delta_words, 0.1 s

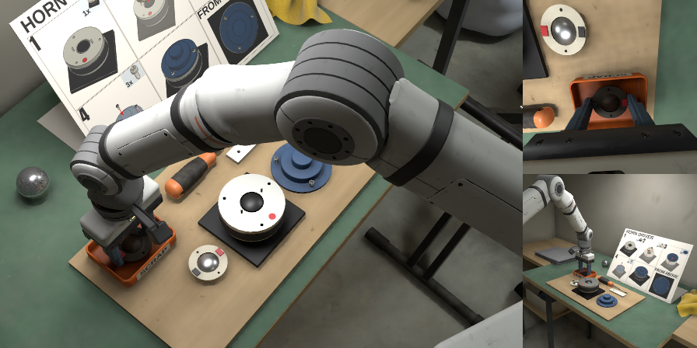R -187 982 502, 0 100 0, -63 0 -78, 57. Camera 1014, 1 84 54, 100 -1 0

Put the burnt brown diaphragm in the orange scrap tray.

R right 0 open 15
